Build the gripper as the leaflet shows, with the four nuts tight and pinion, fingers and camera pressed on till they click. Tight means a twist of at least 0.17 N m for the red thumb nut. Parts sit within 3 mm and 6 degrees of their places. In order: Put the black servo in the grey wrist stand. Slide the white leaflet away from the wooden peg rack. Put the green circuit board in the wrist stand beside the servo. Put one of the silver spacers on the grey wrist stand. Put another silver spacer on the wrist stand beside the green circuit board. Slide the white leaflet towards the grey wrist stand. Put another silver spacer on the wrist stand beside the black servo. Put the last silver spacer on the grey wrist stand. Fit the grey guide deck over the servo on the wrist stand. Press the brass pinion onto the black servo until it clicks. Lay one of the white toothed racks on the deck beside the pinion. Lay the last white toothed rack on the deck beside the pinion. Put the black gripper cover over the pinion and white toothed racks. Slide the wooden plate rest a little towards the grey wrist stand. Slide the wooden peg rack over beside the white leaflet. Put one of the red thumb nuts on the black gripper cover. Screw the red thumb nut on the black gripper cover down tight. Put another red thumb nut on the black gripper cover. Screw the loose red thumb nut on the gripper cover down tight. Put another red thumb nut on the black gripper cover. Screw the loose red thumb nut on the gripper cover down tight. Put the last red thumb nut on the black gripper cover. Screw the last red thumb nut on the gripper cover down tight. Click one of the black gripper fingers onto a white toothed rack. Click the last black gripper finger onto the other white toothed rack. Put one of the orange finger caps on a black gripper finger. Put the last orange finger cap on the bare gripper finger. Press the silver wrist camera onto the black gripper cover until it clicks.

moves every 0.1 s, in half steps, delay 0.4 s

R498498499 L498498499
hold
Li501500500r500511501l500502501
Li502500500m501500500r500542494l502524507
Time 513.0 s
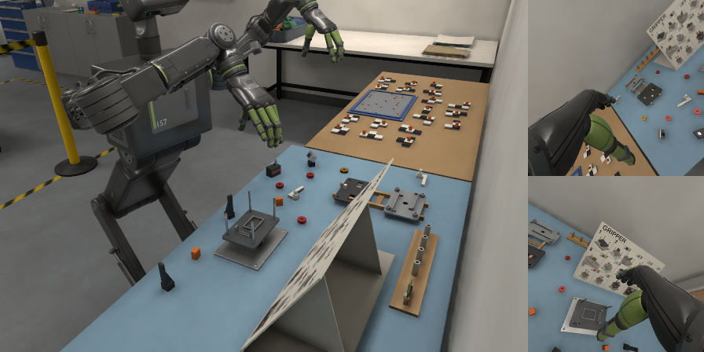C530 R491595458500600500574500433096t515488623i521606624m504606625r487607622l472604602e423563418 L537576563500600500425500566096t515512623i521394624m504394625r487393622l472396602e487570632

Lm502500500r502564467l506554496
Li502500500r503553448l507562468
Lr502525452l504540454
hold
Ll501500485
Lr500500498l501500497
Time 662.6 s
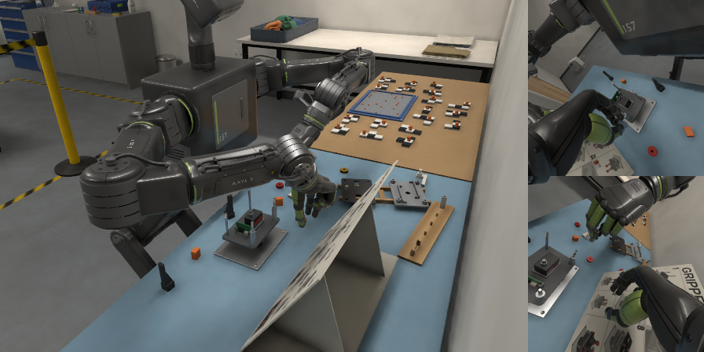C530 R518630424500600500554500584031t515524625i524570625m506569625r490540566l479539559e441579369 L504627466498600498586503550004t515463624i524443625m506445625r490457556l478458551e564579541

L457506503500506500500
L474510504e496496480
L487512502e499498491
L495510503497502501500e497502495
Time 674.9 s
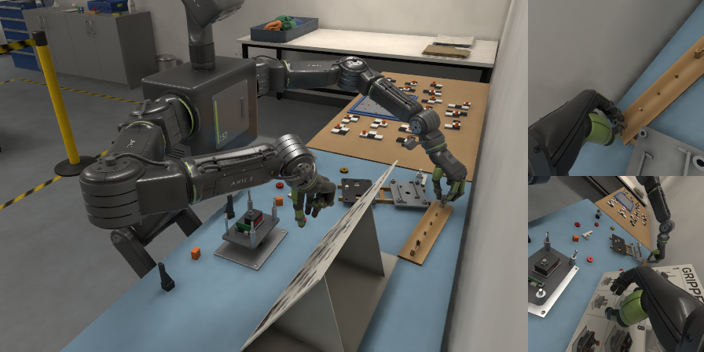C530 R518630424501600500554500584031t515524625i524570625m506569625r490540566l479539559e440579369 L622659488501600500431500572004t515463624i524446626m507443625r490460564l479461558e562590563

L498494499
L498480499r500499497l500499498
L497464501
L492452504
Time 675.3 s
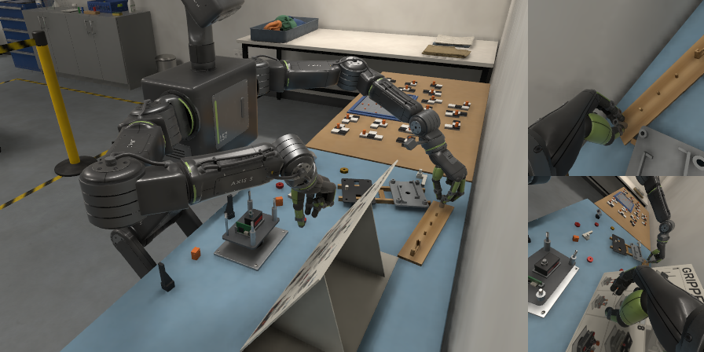C530 R518630424501600500554500584031t515524625i524570625m506569625r490540566l479539559e440579369 L622660488501600500431500572004t515463624i525446626m507443625r490460560l479461555e562590563

L485446508r500499498l500499498
L469450518
L454460525
L454478527r500498499l500499500e485484541
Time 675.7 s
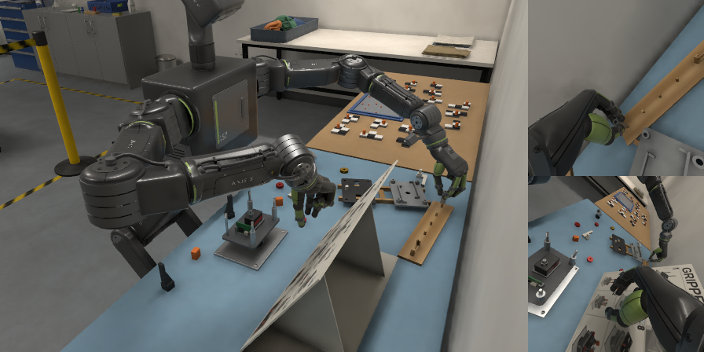C530 R518630424500600500554500584031t515524625i524570625m506569625r490540566l479539559e440579369 L622653488501600500431500572003t515463624i525446626m507443625r490459558l478460553e562587565

L462492522e489490528
L472500514e491498520
L480502510e493498515
L487502507
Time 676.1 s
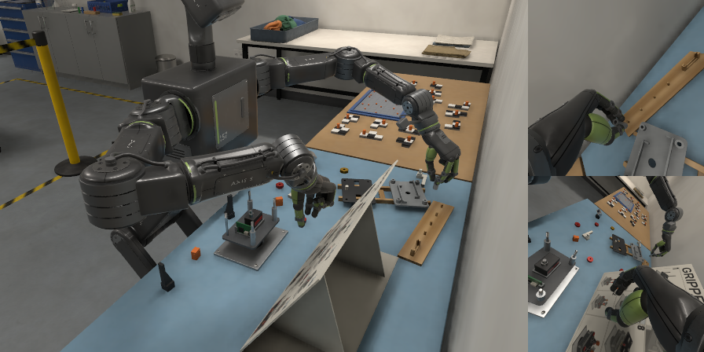C530 R518630424501600500554500584031t515524625i524570625m506569625r490540566l479539559e440579369 L614645492501600500431501572003t515463624i525446626m507443625r490458556l478459551e559583574

L492500504
hold
L496498501
hold
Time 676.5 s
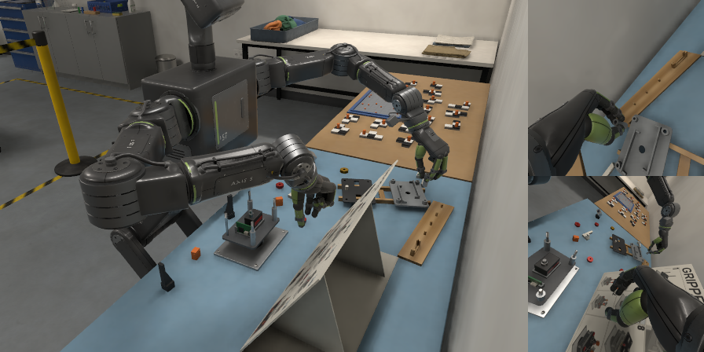C530 R518630424500600500554500584031t515524625i524570625m506569625r490540566l479539559e440580369 L610646495501600500431500572003t515463624i525446626m507443625r490457556l478458551e557582577

hold
B499500499
B493501491
B481503477
B468505461
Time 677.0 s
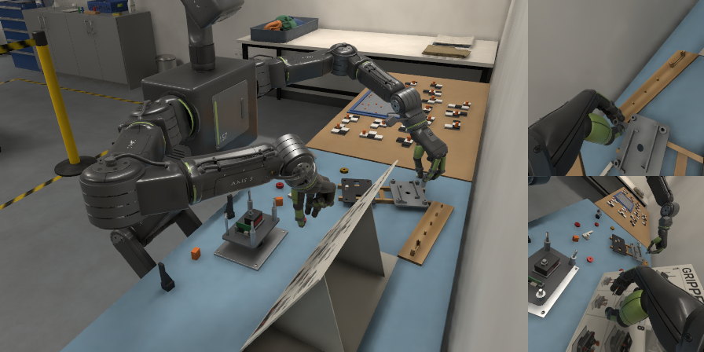C530 R518630424501600500554500584031t515524625i524570625m506569625r490540566l479539559e440580369 L609646495500600500431500572003t515463624i525446626m507443625r490457556l478458551e557582578

B456506448
R492494506501498498500 B448508438
B444509433
R502500501500500500500 Lt502487495 B444510432
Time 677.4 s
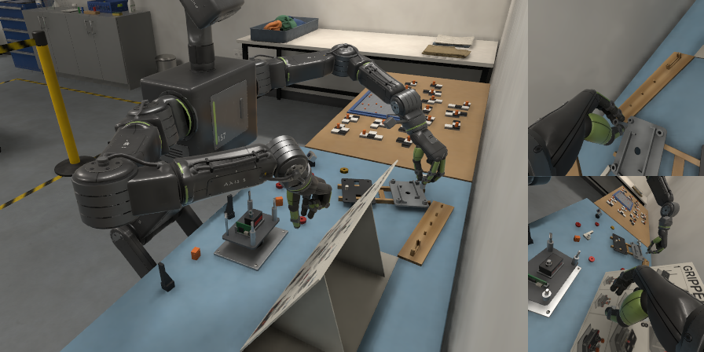C530 R511631424500600500558500582031t515524625i524570625m506569625r490540566l479539559e425579374 L605647490500600500434500576003t515463624i525446626m507443625r490457556l478458551e555582576

B448509436
B454508443
L504502499 B463506455
B475504469
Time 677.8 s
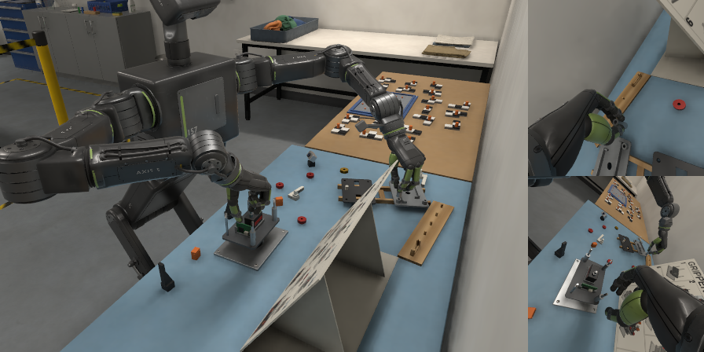C530 R475630429501600500572499570031t515524625i524570625m506569625r490540566l479539559e382580397 L580645476501600500450500587003t515463624i525446626m507443625r490457556l478458551e549582569

B489501486
hold
hold
hold
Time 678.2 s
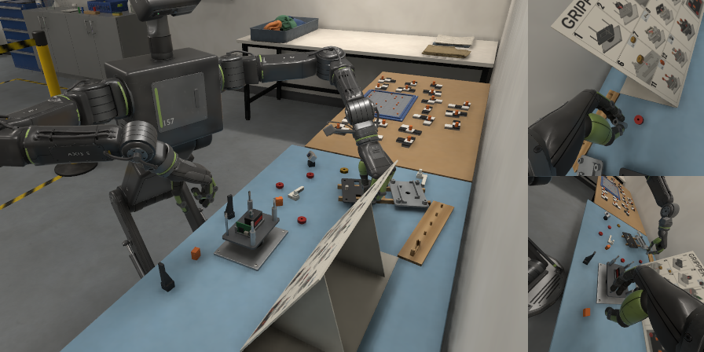C530 R449630439501600500582499557031t515524625i524570625m506569625r490540566l479539559e355580418 L560645468501600500465500593003t516463624i525446626m507443625r490457556l478458551e545582564

hold
hold
hold
hold
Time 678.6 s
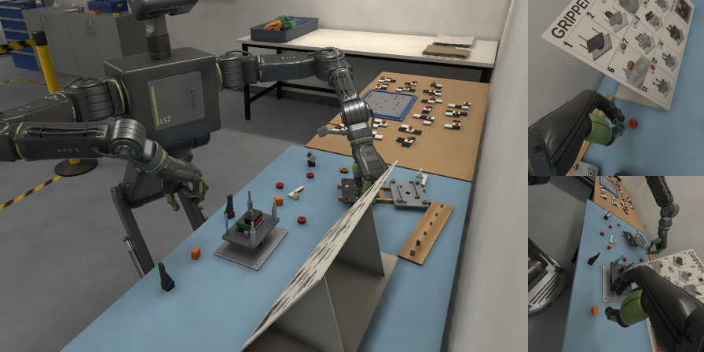C530 R448631438501600500583499556031t515524625i524570625m506569625r490540566l479539559e354580419 L560646466500600500466500594003t516463624i525446626m507443625r490457556l478458551e545582563

hold
hold
R506494489 L486488498
R513488473 L468476494500498500500
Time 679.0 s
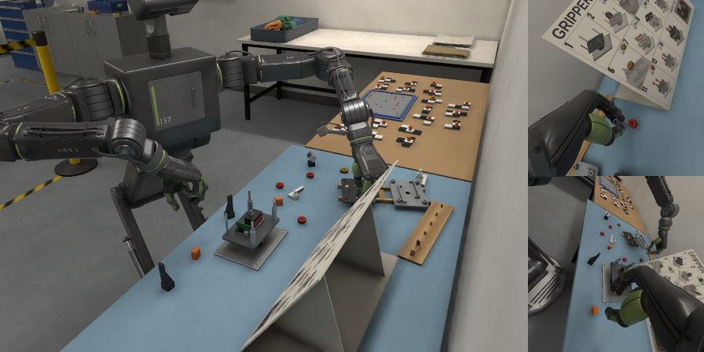C530 R447630439501600500583499556031t515524625i524570625m506569625r490540566l479539559e354580419 L559646467501600500466500594003t516463624i525446626m507443625r490457556l478458551e545582564

R521488452 L449464488500494500500
R529494434500502500500 L434458483498490499500
R535506421 L419452479498486499500
R539520416e552510487 L409452477500482500500
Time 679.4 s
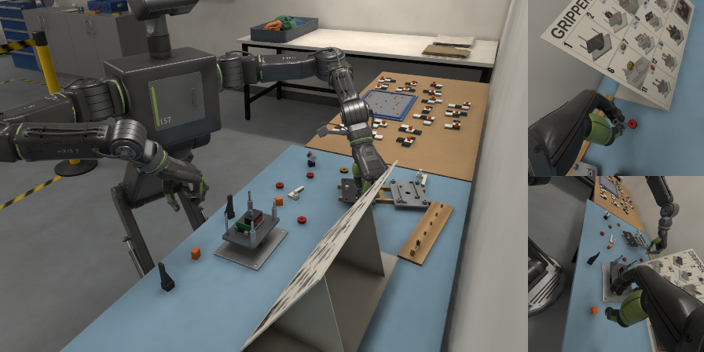C530 R449630437501600500583499556031t515524625i524570625m506569625r490540566l479539559e356580418 L558644466500600500465500594003t516463624i525446626m507443625r490457556l478458551e545581563

R538538418500502500500e556514488 L405456476501480498500
R536552425e555522490 L403460476499478497500e487466435
R531560436498502499500 L401466475498480499500e483468428
R525562447 L399470474500480500500e477468419
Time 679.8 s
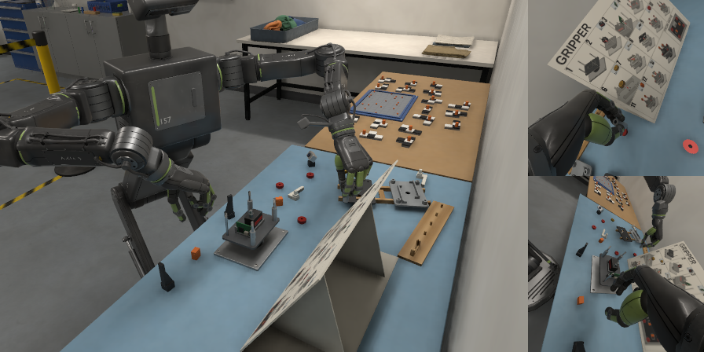C530 R456630421501600501583499556031t515524625i524570625m506569625r490540566l479539559e365581416 L542635462501600499457501590003t516463624i525446626m507443625r490457556l478458551e544577558

R519558460498502499500 L397478474500482500500e469472411
R513548471 L395482473498482499500e462476408
R511536478 L396488476498480499500e452480405
R507528485 L396492476500480500500e441482402
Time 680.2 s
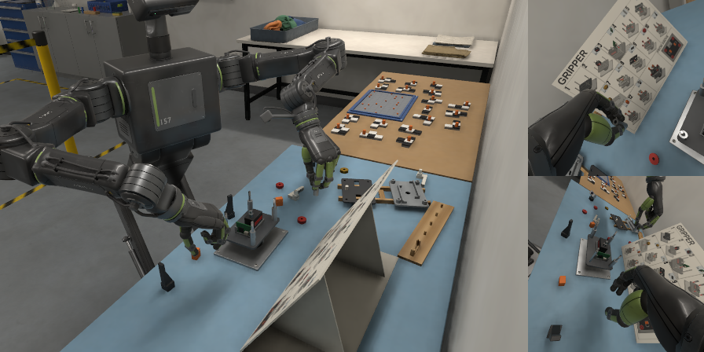C530 R464642405500600501584499554031t515524625i524570625m506569625r490540566l479539559e376587414 L521628456502600498444502583003t516463624i525446626m507443625r490457556l478458551e541570542

R505516491 L399494474500480500500e432486403
R504510495 L401498475498480499500e430494411
R503506499 L412504479498484499500e432502424
R502504501 L428508484500490500500e441504442
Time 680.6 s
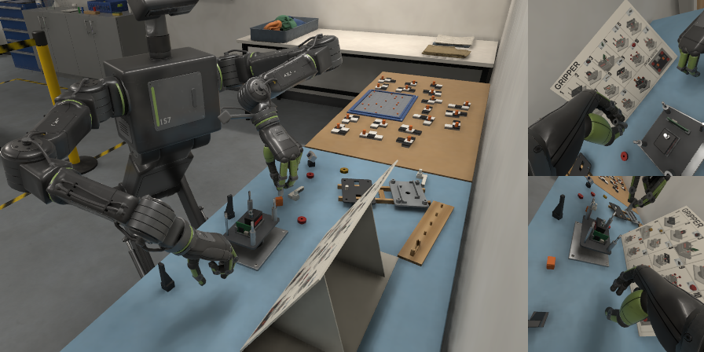C530 R467652399500600501584499554031t515524625i524570625m506569625r490540566l479539559e382592414 L498625449503600498432503573003t516463624i525446626m507443625r490457556l478458551e530565522

L447510490500494500500
L461514492499496502500
L478516497
L489516501498498499500
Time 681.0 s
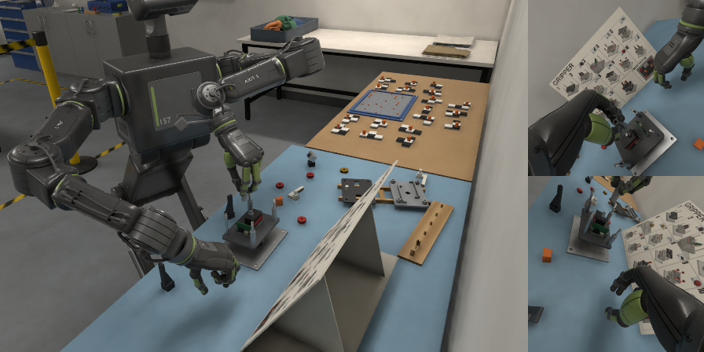C530 R467655397501600501584499554031t515524625i524570625m506569625r490540566l479539559e384593415 L478625443504600498423504564003t516463624i525446626m507443625r490457556l478458551e516564505

L497512501
L499506502
hold
hold
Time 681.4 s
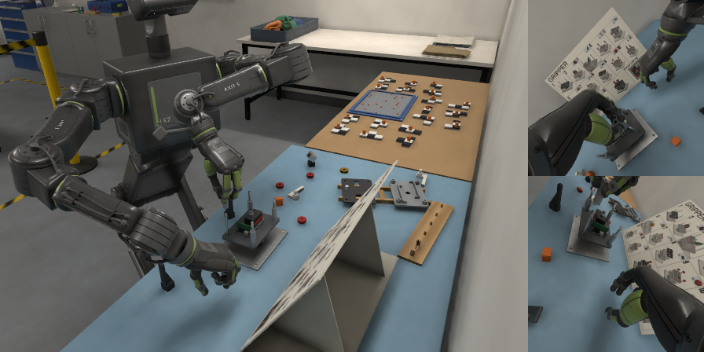C530 R468655397501600500584499554031t515524625i524570625m506569625r490540566l479539559e384593415 L471628441503600498421504561003t516463624i525446626m507443625r490457556l478458551e511566500

hold
hold
hold
L503498505
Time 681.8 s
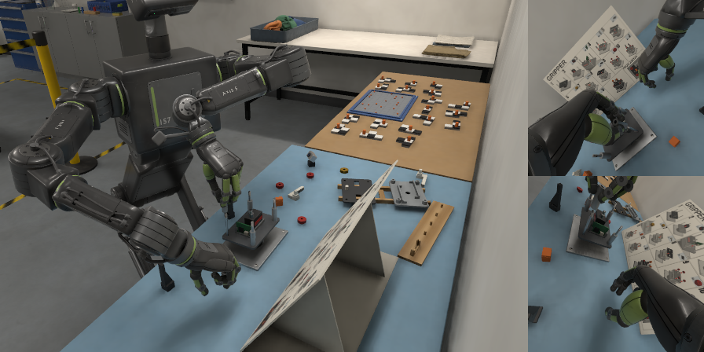C530 R468655397501600500584499554031t515524625i524570625m506569625r490540566l479539559e384593415 L470630441504600497421505561003t516463624i525446626m507443625r490457556l478458551e511567500

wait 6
L499502502503500499500
L500508500503500497500
L500508500
L499504502
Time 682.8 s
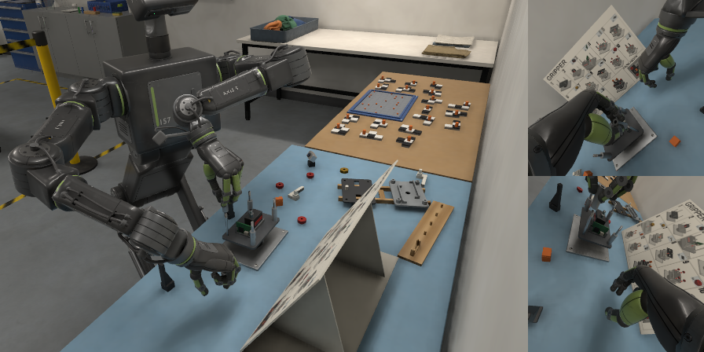C530 R468655397501600500584499554031t515524625i524570625m506569625r490540566l479539559e384593415 L471630441504600497421505561003t516463624i525446626m507443625r490457556l478458551e511567500

L501504503
L501504503t503488496i497509497
hold
hold
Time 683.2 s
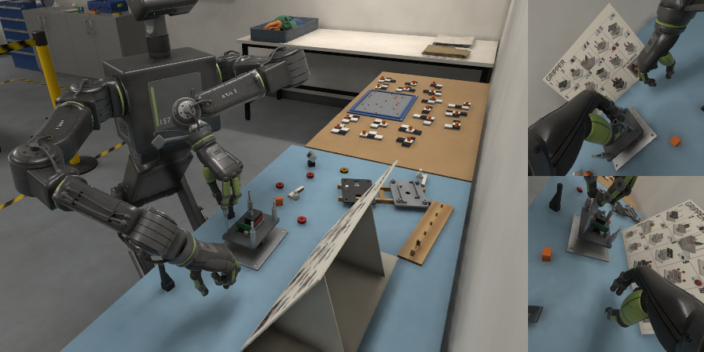C530 R468655397501600500584499554031t515524625i524570625m506569625r490540566l479539559e384593415 L470632441505600499421505561003t516463624i525446626m507443625r490457556l478458551e510568499

hold
hold
hold
hold
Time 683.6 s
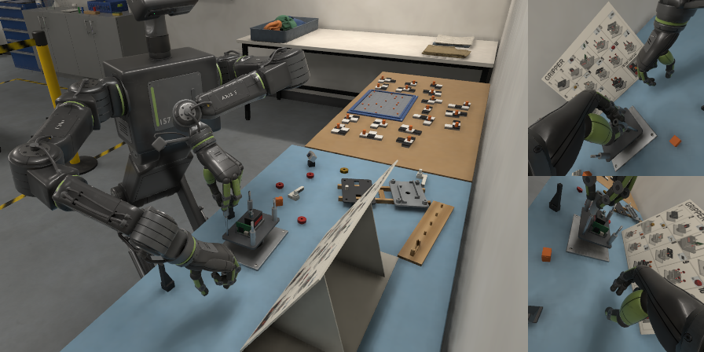C530 R468655397501600500584499554031t515524625i524570625m506569625r490540566l479539559e384593415 L471633441505600499421505561004t517463624i524446626m507443625r490457556l478458551e510568499

L499510504t501487496
L499524504
L501534503
L501538503
L501542503e496520492
L499540504
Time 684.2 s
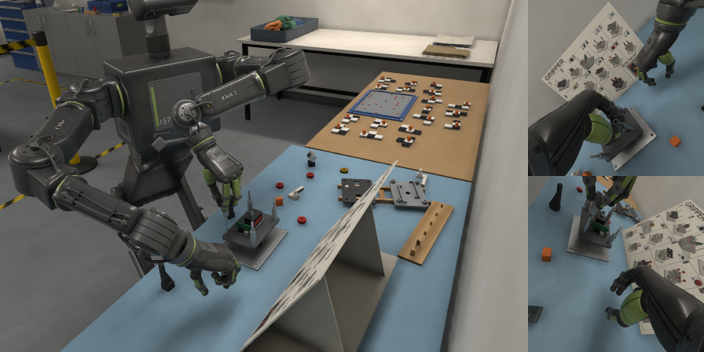C530 R468655397501600500584499554031t515524625i524570625m506569625r490540566l479539559e384593415 L470634441505600499421505561004t516464624i524446626m507443625r490457556l478458551e510570498

R501498504 L499534504
L499528504
L499514502
L499502502
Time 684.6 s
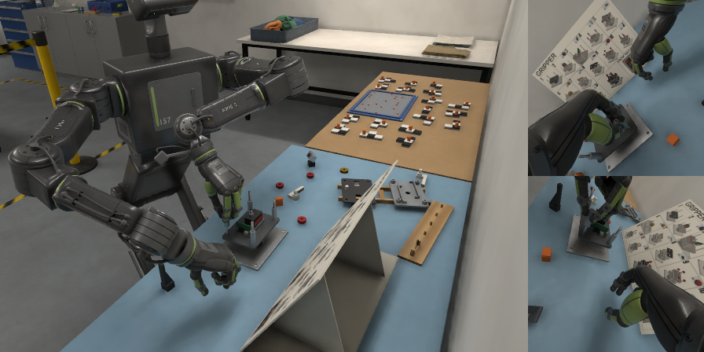C530 R468655397501600500584499554031t515524625i524570625m506569625r490540566l479539559e384593415 L471644441505600499421505561004t516464624i524446626m507443625r490457556l478458551e509575497

hold
hold
Lt500494498i499504498m500503499
Lt501500500i500500501m500501500
